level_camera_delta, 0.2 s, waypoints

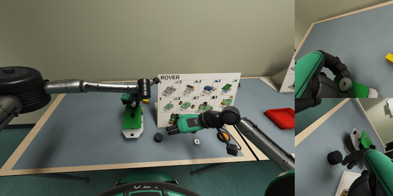R 153 459 206, -7 96 27, -99 -5 -9, 80, tips 15 -1 124, 24 94 125, 6 94 126, -10 40 66, -21 39 60. L -79 442 357, 0 100 0, 74 0 -67, 28, tips 15 -25 124, 23 -68 125, 6 -68 125, -10 -40 66, -21 -39 59. Base. Head -2 42. Camera 1341, 0 73 68, 100 0 0

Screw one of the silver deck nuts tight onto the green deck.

R500500500t500500500i500500500m500500500r500499499l500500500 L500500500499500500499t500500500i500501500m500501500r500500500l500500500 B500500501 E501499
